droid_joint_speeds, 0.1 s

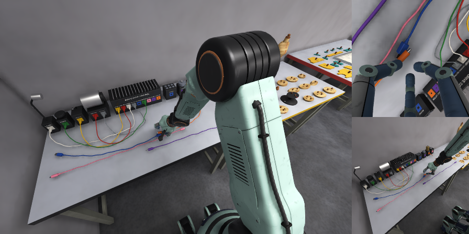R joints -3 26 121 -58 -15 48, 520 85 56, 51 26 -82, 80 19 56, 21, tips 0 -25 147, 13 8 147, -14 7 147. Torso joints 255. Base. Camera 47 181 681, 62 -24 -75, -37 -93 0

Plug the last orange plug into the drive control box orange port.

[0.34, 0.14, -0.03, -0.64, -0.73, 0.47, 0.85, 0.000, 0.000, 0.000, 0.000, 0.000, 0.000, 0.000, 0.000, 0.000, 0.000, 0.000, 0.000, 0.00]
